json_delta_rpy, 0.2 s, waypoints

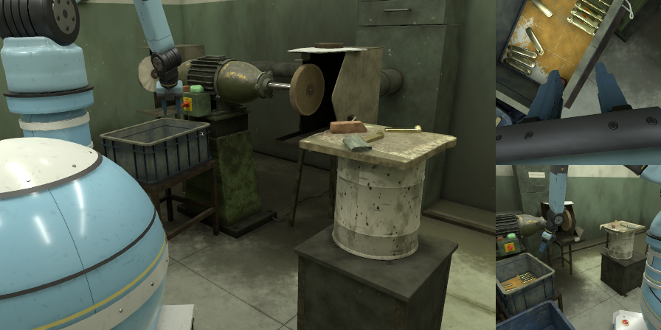R 811 -163 658, 43 5 -90, 8 -100 -2, 43. Camera -789 -436 964, 95 -1 -32, -2 -100 -2

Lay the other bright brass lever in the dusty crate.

{"arm": {"position": {"x": -26.3, "y": -46.1, "z": 20.5}, "rotation": {"roll": -1.4, "pitch": 0.1, "yaw": -8.0}}}
